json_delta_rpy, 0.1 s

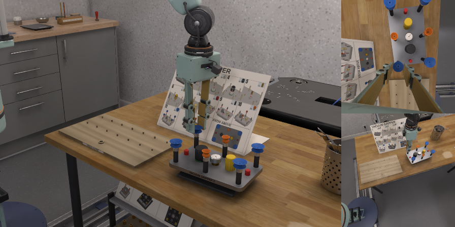R 818 425 139, -1 0 -100, -18 -98 0, 38. Base. Camera 1532 -524 650, -61 70 -37, 75 66 0

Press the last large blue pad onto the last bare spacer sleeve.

{"arm": {"position": {"x": 0.0, "y": 0.0, "z": -0.8}, "grip": 0.16}}
